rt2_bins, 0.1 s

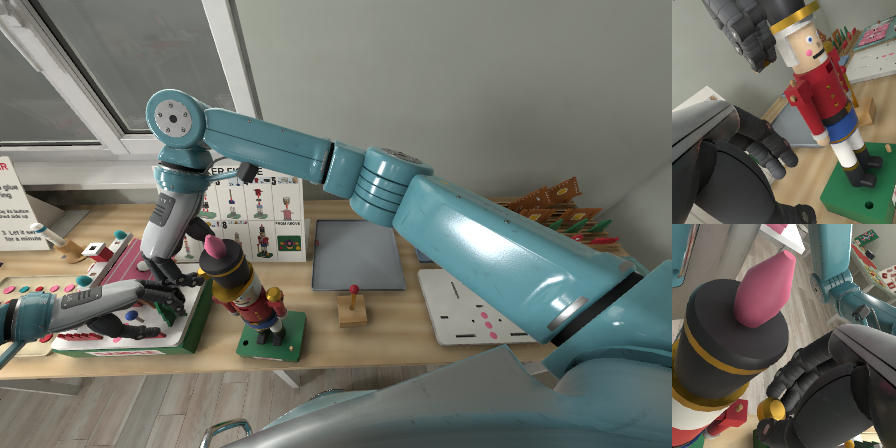R 356 138 298, -5 -6 -100, -69 72 -1, 18, tips 15 30 124, 24 63 125, 6 63 125. L 335 240 203, -10 -35 -93, -50 83 -26, 36, tips 15 -22 124, 24 -72 125, 6 -72 126. Base. Head -16 48. Camera 111 -21 624, 64 -18 -74, -28 -96 0

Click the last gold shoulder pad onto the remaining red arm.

0 125 124 123 127 130 137 248 128 128 128 128 128 128 128 128 128 128 128 128 128 128 128 160 128 128 128 128 128 128 128 128 128 128 128 128 128 128
